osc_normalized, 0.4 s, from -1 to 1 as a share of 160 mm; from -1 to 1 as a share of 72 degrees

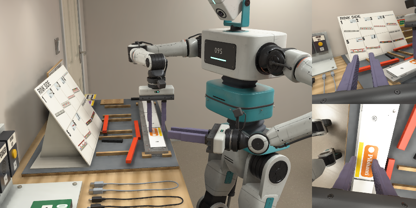R 401 -34 53, 0 0 -100, 93 -37 0, 38. L 465 213 130, 70 -72 0, -72 -70 0, 24. Base. Camera 972 1128 531, -42 -86 -28, -90 44 -1

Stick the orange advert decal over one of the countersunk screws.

[0.047, -0.014, -0.009, 0.000, 0.000, 0.000, 0.76, 0.000, 0.000, 0.000, 0.000, 0.000, 0.000, 0.63, 0.000, 0.000, 0.000]
